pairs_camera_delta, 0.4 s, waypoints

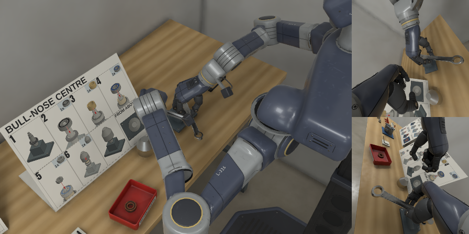R 36 -12 1288, -3 65 76, -98 13 -15, 12, tips 12 28 125, 22 54 124, 4 56 125, -10 43 56, -22 42 51. L -68 -1 1201, -23 52 82, -24 79 -56, 18, tips 17 -24 106, 17 -70 108, 6 -44 75, -10 -40 66, -21 -39 59. Base. Camera 1077, 0 -67 -75

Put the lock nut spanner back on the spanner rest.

R: position x=+7 y=-2 z=+1 rotation rx=-0.4 ry=-5.6 rz=-6.0 grip=-12 thumb thumb_x=+8 thumb_y=+38 thumb_z=-17 index index_x=-1 index_y=-10 index_z=-4 middle middle_x=+1 middle_y=-13 middle_z=-7 ring ring_x=+0 ring_y=+0 ring_z=+0 little little_x=+1 little_y=+0 little_z=+0 | L: position x=-2 y=+1 z=+0 rotation rx=+0.0 ry=+0.0 rz=+0.0 grip=-1 thumb thumb_x=+0 thumb_y=+0 thumb_z=+0 index index_x=+0 index_y=-1 index_z=+1 middle middle_x=+0 middle_y=+0 middle_z=+0 ring ring_x=+0 ring_y=+0 ring_z=+0 little little_x=+0 little_y=+0 little_z=+0 | base forward=+0 left=+0 turn_left=+0.0
